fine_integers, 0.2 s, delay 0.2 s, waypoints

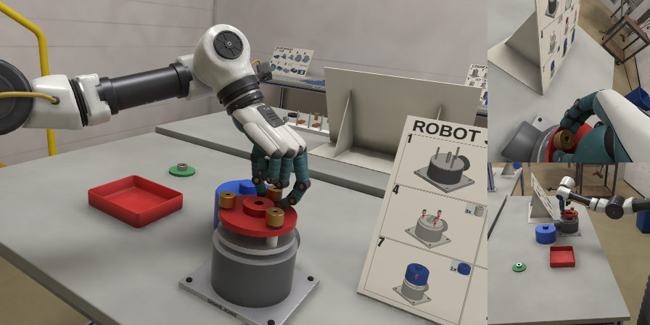R 563 -623 146, 0 0 -100, 7 -100 0, 30, tips 15 24 125, 24 69 125, 6 69 125, -10 40 66, -22 39 59. Base. Camera 79 -900 387, 77 54 -33, 60 -80 8
56254,-62320,14617,31354,1032,9,2986,1533,2431,12451,2389,6922,12538,649,6912,12508,-977,3991,6583,-2153,3929,5940,0,0,0

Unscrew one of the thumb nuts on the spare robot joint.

56371,-62492,14649,31385,1092,-13,3035,1466,2299,12444,2336,6910,12493,647,6932,12514,-985,4009,6570,-2123,3953,5904,17,-33,3
